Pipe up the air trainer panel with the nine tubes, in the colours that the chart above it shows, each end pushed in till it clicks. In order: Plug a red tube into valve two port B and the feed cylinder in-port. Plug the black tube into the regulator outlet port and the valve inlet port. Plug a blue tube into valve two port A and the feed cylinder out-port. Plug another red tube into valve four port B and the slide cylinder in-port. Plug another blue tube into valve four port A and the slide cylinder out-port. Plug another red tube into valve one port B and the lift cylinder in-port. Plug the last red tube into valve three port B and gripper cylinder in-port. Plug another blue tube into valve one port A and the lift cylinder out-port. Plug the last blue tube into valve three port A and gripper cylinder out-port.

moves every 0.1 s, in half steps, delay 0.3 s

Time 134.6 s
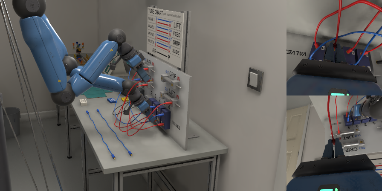C518 R506600612554582520465500594010e422605571 L516668659554582521465500594010e408596655

L514500506
L515498507
L518498507500500497500
L521498507
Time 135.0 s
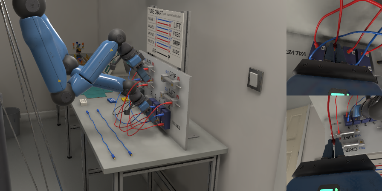C518 R506600612554582520465501594010e422605571 L517668660554582521465500594010e410595655

L522498509
L527498510501500496500
hold
hold
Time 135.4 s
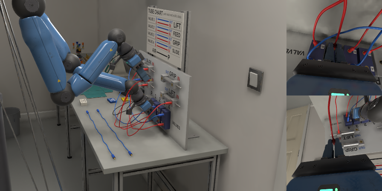C518 R506600611554582520465501594010e422605571 L519668661554582521465500594010e413593656

hold
hold
L511498503500500497500
L503498500499500499510
